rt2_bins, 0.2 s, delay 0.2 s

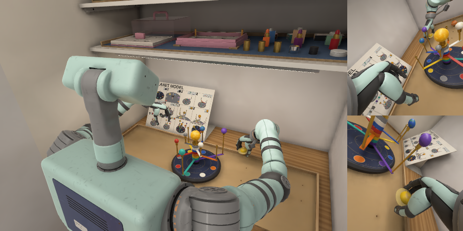R 631 -149 73, 1 0 -100, 50 87 0, 28, tips 13 18 104, 20 61 105, 5 55 105. L 531 236 196, -9 -15 -98, -87 50 0, 32, tips 13 -9 105, 13 -69 105, 5 -36 63. Base. Camera -220 -345 737, 72 50 -48, 54 -84 -6

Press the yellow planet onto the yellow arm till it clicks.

0 135 132 146 131 129 118 214 128 128 128 128 128 128 128 128 128 128 128 128 128 128 128 155 128 128 128 128 128 128 128 128 128 128 128 128
